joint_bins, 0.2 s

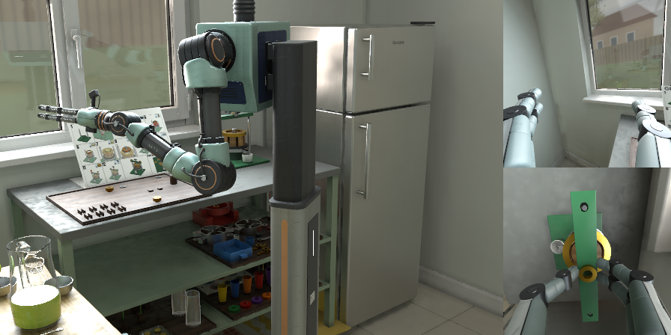R joints 33 60 49 47 -97 -6, 431 -723 222, 1 -2 -100, 88 -48 2, 22, tips 0 -19 145, 12 20 146, -12 20 147. L joints -14 8 132 -4 -23 91, 549 249 373, 100 -2 8, -1 -98 -18, 126, tips 0 75 145, 12 -74 147, -12 -74 147. Torso joints 852. Base. Camera -653 1587 650, 38 -89 -26, -92 -39 -1

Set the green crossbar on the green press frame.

128 127 126 127 130 127 14 128 128 128 128 128 128 128 128 128 128 128 128 128 128 128 255 128 128 128 128 128 128 128 128 128 128 128 128 128
